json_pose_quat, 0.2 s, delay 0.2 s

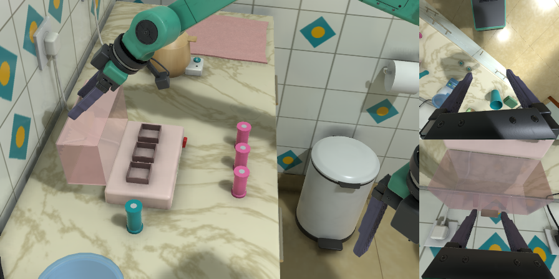R 509 -667 1001, 46 -45 -77, 71 71 0, 56. L 449 -38 1125, 0 0 -100, 0 100 0, 80. Camera 846 56 1602, -52 -54 -66, -76 64 6
{"right": {"position": [0.509, -0.667, 1.001], "rotation": [0.317, 0.358, 0.868, -0.131], "gripper": 0.056}, "left": {"position": [0.449, -0.038, 1.125], "rotation": [0.001, 0.001, -1.000, -0.001], "gripper": 0.080}}

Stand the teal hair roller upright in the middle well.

{"right": {"position": [0.516, -0.610, 1.024], "rotation": [0.297, 0.304, 0.899, -0.108]}, "left": {"position": [0.449, -0.037, 1.126], "rotation": [0.000, 0.001, -1.000, 0.000]}}
